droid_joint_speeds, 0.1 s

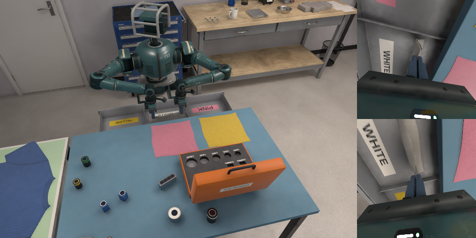R joints 103 32 -110 119 -89 73 -4, 374 -94 798, 5 0 -100, 100 -1 5, 2. L joints 88 35 -92 119 84 -87 -6, 375 95 801, 5 0 -100, 100 -1 5, 2. Torso joints 257. Base. Camera 1538 -152 1857, -71 14 -69, 21 98 -3

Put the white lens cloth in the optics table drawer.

[-0.08, -0.04, -0.15, 0.36, -0.50, -0.10, 0.53, 0.99, -0.14, 0.06, -0.14, 0.38, -0.43, 0.10, 0.37, 0.99, 0.000, 0.000, 0.000, 0.00]
